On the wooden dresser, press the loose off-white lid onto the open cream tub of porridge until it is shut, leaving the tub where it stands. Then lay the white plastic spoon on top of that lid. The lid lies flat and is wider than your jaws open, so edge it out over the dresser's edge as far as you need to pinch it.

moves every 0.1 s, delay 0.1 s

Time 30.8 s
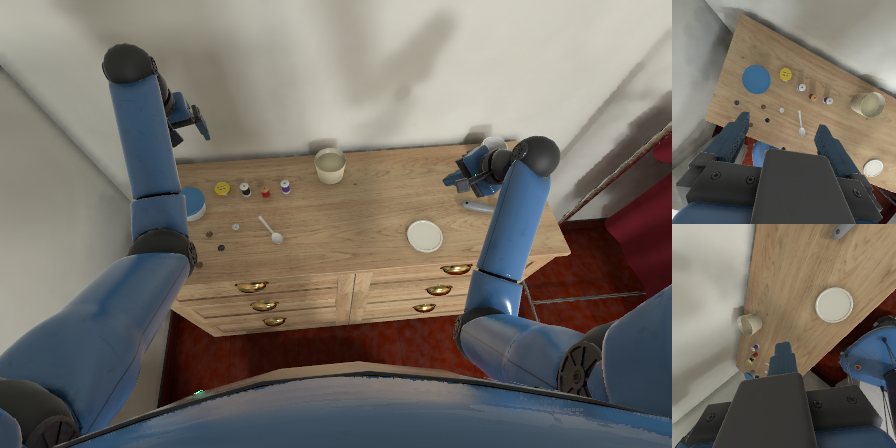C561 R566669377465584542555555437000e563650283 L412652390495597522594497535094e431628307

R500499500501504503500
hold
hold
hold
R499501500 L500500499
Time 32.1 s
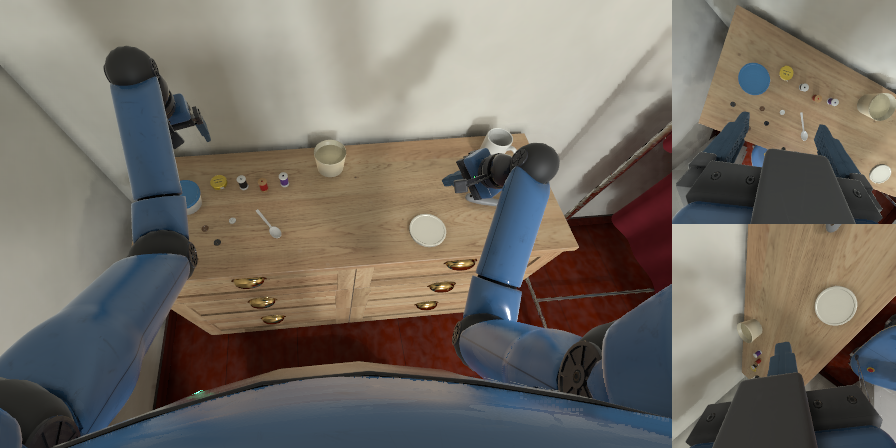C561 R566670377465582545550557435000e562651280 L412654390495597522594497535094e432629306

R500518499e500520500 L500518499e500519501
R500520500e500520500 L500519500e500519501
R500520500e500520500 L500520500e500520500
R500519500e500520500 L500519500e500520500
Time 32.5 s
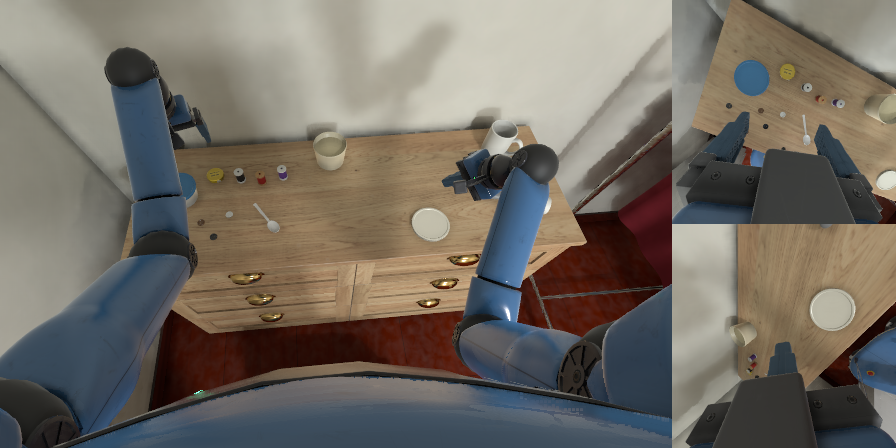C561 R566670377465582545550557435000e562651280 L412654390495597522594497535094e432629306

R500519500e500520500 L500520500e500520500
R500519500e500520500 L500519500e500519501
R500520499e500520500 L500520499e500520500
R500519499e500520500 L500518499e500519500
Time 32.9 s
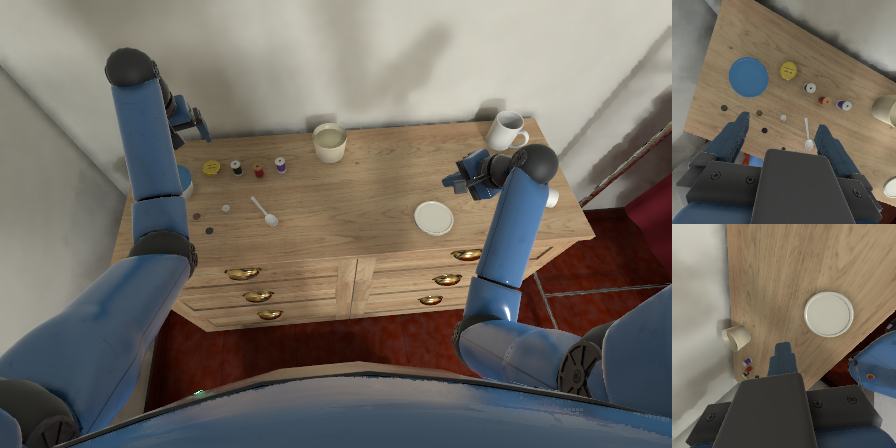C561 R566670377465582545550557435000e562651280 L412654390495597522594497535094e432629306

R500519500e500520500 L500519500e500519500
R500518500e500520501 L500519500e500519501
R500519500e500520500 L500519500e500520501
R500520500e500520500 L500520500e500520500
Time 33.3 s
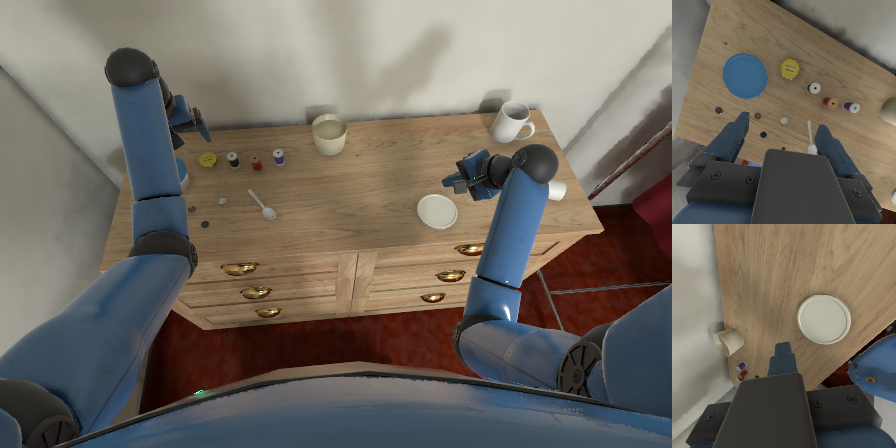C561 R566670377465582545550557435000e562651280 L412654390495597522594497535094e432629306

R500520500e500520500 L500520500e500520500
R500520500e500520500 L500520499e500520500
R500519500e500520500 L500519499e500519500
R500519499e500520500 L500519500e500519501
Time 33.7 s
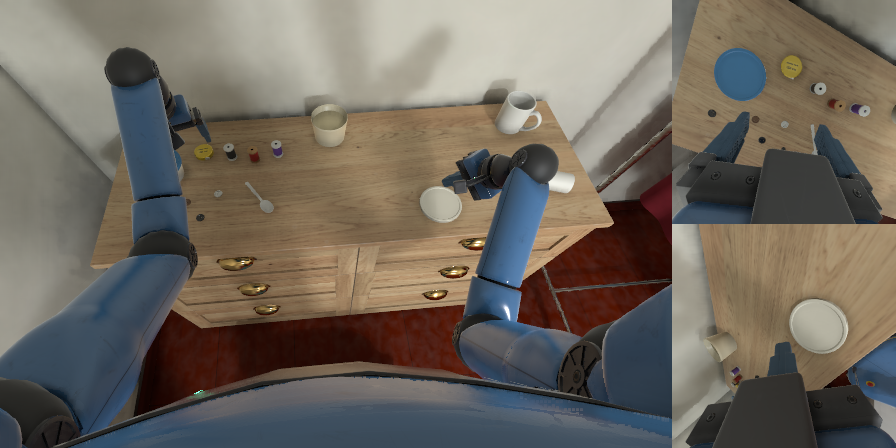C561 R566670377465582545550557435000e562651280 L412654390495597522594497535094e432629306

R500519499e500520500 L500518500e500519501
R500518500e500520501 L500517500e500519501
R500514500e501519502 L500515500e500518502
R500510500e501515502 L500511500e500514502
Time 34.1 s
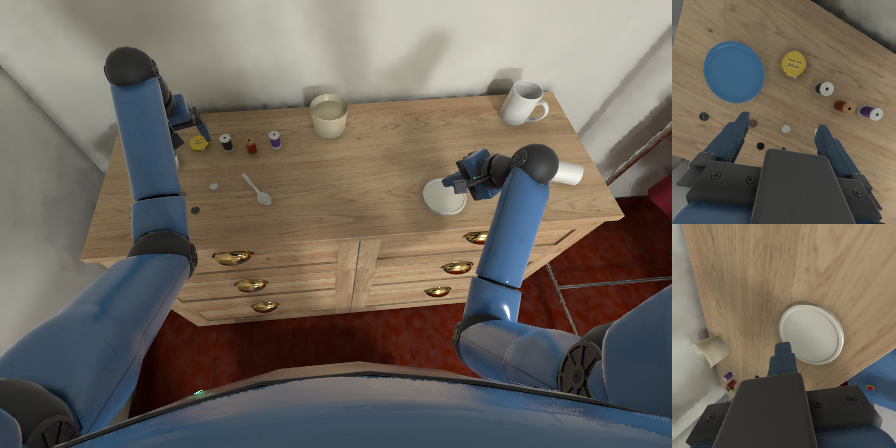C561 R566670377465582545550557435000e562651280 L412653390495597522594497535094e431629306

R500505500e500508501 L500505500e500507501
hold
hold
R500504500
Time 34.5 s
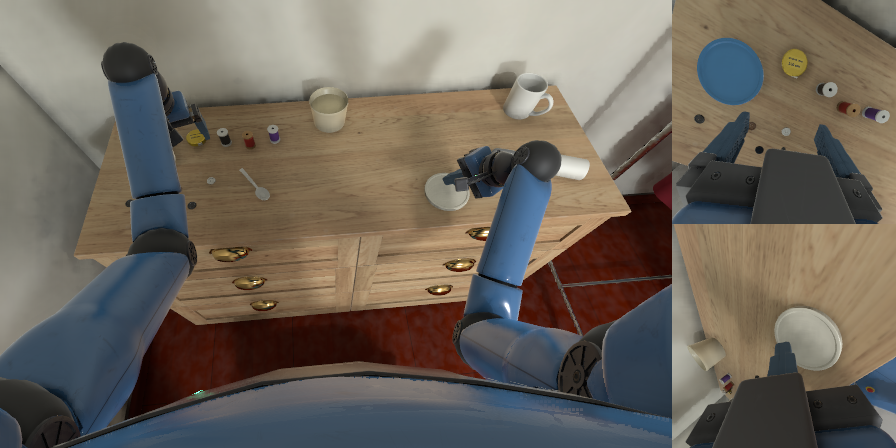C561 R566668377465582545550557435000e562651280 L412652390495597522594497535094e431628307

R500509500
R500512500
R500514499501500500500
R500511498503500501500
